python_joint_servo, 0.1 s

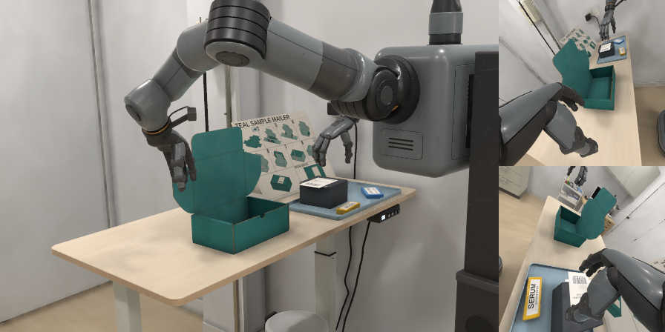R joints 48 75 -50 99 109 -57 -45, 577 -252 1039, 0 1 -100, 35 94 1, 74, tips 17 1 123, 28 92 125, 6 92 125, -17 92 121. L joints 5 113 -16 112 142 -46 -41, 466 372 1103, -12 -13 -98, -73 68 0, 70, tips 17 -3 124, 28 -90 125, 6 -90 125, -16 -90 121. Torso joints 767. Base. Camera -587 1022 1392, 76 -61 -21, -63 -78 -3
right.servo_j([0.836, 1.304, -0.880, 1.735, 1.910, -0.993, -0.782])
right.gripper.move(0.074)
right.move_thumb(0.017, 0.001, 0.123)
right.move_index(0.028, 0.092, 0.125)
right.move_middle(0.006, 0.092, 0.125)
right.move_ring(-0.017, 0.092, 0.121)
left.servo_j([0.093, 1.979, -0.287, 1.952, 2.477, -0.810, -0.720])
left.gripper.move(0.070)
left.move_thumb(0.017, -0.003, 0.124)
left.move_index(0.028, -0.090, 0.125)
left.move_middle(0.006, -0.090, 0.125)
left.move_ring(-0.016, -0.090, 0.121)
torso.move(0.767)
base.move(0.000, 0.000, 0.000)

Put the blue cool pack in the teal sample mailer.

right.servo_j([0.785, 1.397, -0.843, 1.670, 1.990, -0.995, -0.831])
right.move_thumb(0.017, 0.002, 0.123)
right.move_index(0.027, 0.092, 0.124)
right.move_ring(-0.016, 0.091, 0.121)
left.servo_j([0.094, 1.981, -0.287, 1.952, 2.479, -0.811, -0.721])
left.gripper.move(0.071)
left.move_thumb(0.017, -0.004, 0.123)
left.move_index(0.027, -0.090, 0.125)
